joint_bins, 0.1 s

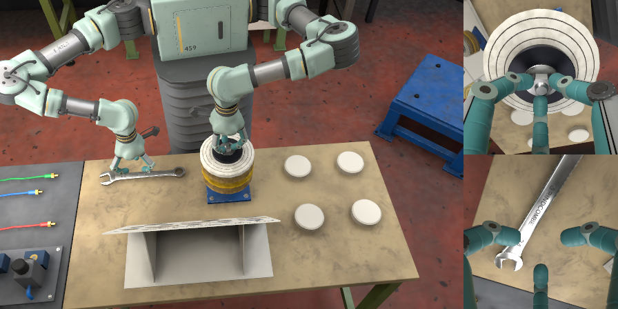R joints 96 58 -127 139 -139 80 -111, 317 -272 869, 4 -1 -100, 99 -11 4, 48, tips 0 -32 133, 27 16 132, -28 16 133. L joints 107 15 -104 113 -105 89 -105, 399 8 1015, 0 0 -100, -99 -10 0, 21, tips 0 19 146, 15 -9 146, -16 -10 146. Torso joints 398. Base. Camera 1102 -131 1936, -58 13 -80, 21 98 0

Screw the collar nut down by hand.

128 128 128 128 128 128 128 87 128 128 128 128 128 128 128 128 128 128 128 128 128 128 128 128 3 128 122 124 121 132 121 135 132 122 128 128 128 128
